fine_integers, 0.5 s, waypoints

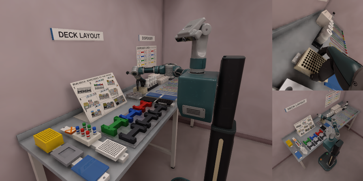R 651 -407 73, 0 0 -100, 1 -100 0, 74, tips 14 3 124, 24 92 125, 6 93 125, -10 41 58, -21 41 53. Base. Camera -82 761 489, 53 -79 -30, -84 -55 -4
65061,-40664,7284,-31391,-170,-17,7446,1446,291,12432,2405,9222,12516,623,9252,12510,-957,4070,5779,-2149,4067,5264,0,0,0

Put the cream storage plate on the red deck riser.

64934,-40651,10469,-31398,-178,-37,5967,1644,3098,12229,2309,7666,12517,624,8056,12410,-1056,4188,5638,-2131,4103,5190,0,7,1
